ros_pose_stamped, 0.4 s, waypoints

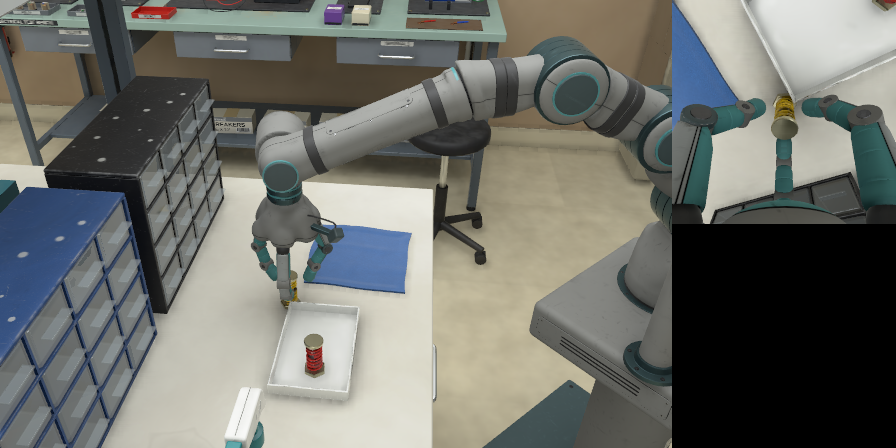R 460 523 61, 0 0 -100, 21 98 0, 51, tips 0 -35 179, 31 17 178, -30 18 178. Camera -307 1006 818, 65 -50 -57, -61 -79 -1
pose: {position: {x: 0.4600, y: 0.5229, z: 0.0613}, orientation: {x: -0.103, y: -0.995, z: 0.001, w: 0.000}}
gripper: {position: 0.0507}
thumb: {thumb_x: 0.0000, thumb_y: -0.0353, thumb_z: 0.1788}
index: {index_x: 0.0306, index_y: 0.0172, index_z: 0.1784}
middle: {middle_x: -0.0304, middle_y: 0.0175, middle_z: 0.1784}

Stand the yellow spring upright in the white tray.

pose: {position: {x: 0.4601, y: 0.5244, z: 0.0612}, orientation: {x: -0.103, y: -0.995, z: 0.002, w: 0.001}}
gripper: {position: 0.0376}
thumb: {thumb_x: 0.0000, thumb_y: -0.0281, thumb_z: 0.1787}
index: {index_x: 0.0243, index_y: 0.0138, index_z: 0.1790}
middle: {middle_x: -0.0248, middle_y: 0.0140, middle_z: 0.1790}
